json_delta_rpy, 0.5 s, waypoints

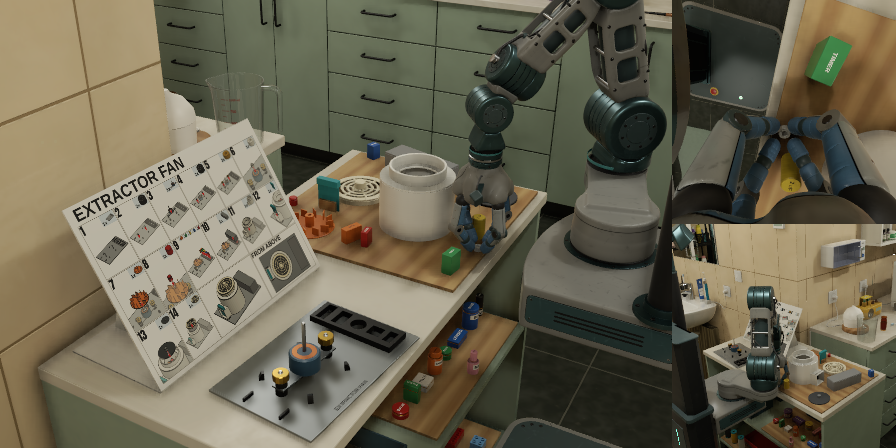R 299 -5 30, 0 0 -100, 86 -51 0, 20, tips 0 -20 157, 20 0 157, 0 19 157, -20 0 157. Base. Camera -175 1287 797, 46 -75 -47, -86 -51 -1

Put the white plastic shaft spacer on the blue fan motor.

{"arm": {"position": {"x": 0.0, "y": 0.0, "z": -9.5}, "grip": 0.05, "thumb": {"thumb_x": 0.0, "thumb_y": 4.6, "thumb_z": -2.1}, "index": {"index_x": -6.6, "index_y": 0.0, "index_z": -2.7}, "middle": {"middle_x": 0.0, "middle_y": -7.7, "middle_z": -3.1}, "ring": {"ring_x": 6.4, "ring_y": 0.0, "ring_z": -3.0}}}
